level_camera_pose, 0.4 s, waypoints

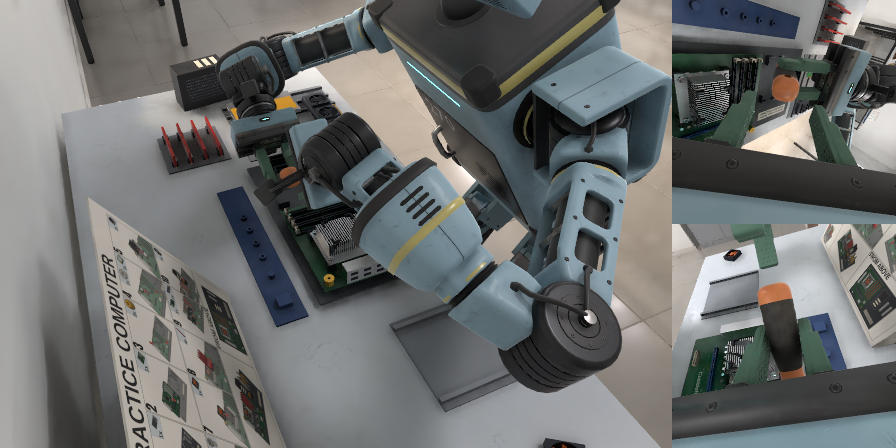R -93 563 746, 37 43 -82, -91 0 -41, 29. L -63 507 686, -30 65 69, -26 -76 60, 56. Base. Camera 732, -1 66 75, 100 2 0
R477641436537543418409500459029 L484627422470565569474424560056 B500500500

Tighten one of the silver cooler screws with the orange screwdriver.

R477641437537542417409500459000 L484627422470565570474424560056
